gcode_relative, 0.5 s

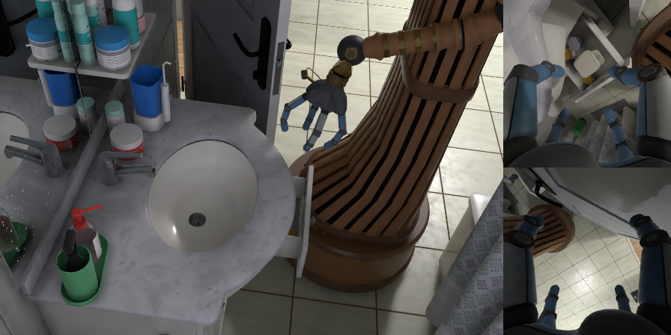R 409 -259 1204, 9 14 -99, 23 -97 -12, 195, tips 0 -110 179, 109 0 179, 0 109 179, -109 0 179. L 252 278 826, 30 30 -91, 4 -95 -30, 115, tips 0 68 179, 68 0 179, 0 -68 179, -68 0 179. Camera 327 1469 1942, 5 -68 -73, -99 -13 6

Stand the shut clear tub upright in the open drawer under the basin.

M2
